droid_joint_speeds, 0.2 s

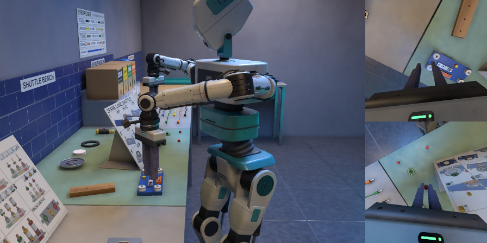R joints 88 114 -70 135 -77 102 86, 218 -438 178, 1 0 -100, 90 44 1, 14. L joints 102 37 -110 84 -79 78 -128, 529 225 88, 0 0 -100, 14 -99 0, 34. Torso joints 386. Base. Camera 980 1285 565, -46 -85 -24, -88 48 -1

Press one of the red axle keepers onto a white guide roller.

[-0.04, -0.79, 0.50, 0.11, 0.36, 0.28, 0.99, 1.00, 0.00, 0.00, 0.00, 0.00, 0.00, 0.00, 0.00, 0.73, 0.000, 0.000, 0.000, 0.00]
